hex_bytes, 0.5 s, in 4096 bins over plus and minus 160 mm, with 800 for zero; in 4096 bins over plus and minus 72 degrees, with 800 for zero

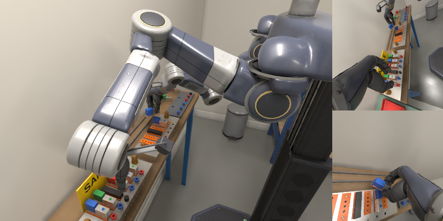R -48 476 788, -1 100 1, -61 -1 79, 12, tips 15 30 124, 24 57 126, 6 58 125, -10 42 56, -22 42 51. L -102 402 325, 0 100 0, 24 0 -97, 27, tips 15 -26 124, 24 -67 125, 6 -67 125, -10 -40 66, -21 -39 59. Base. Camera 581, 1 52 85, 100 -2 0

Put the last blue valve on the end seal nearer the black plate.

88F72781D80F7F2901FFF8008008008008008008008008008008008008008008007FE805802800800800B7C800800800800800800800800800800800800800800800800800800
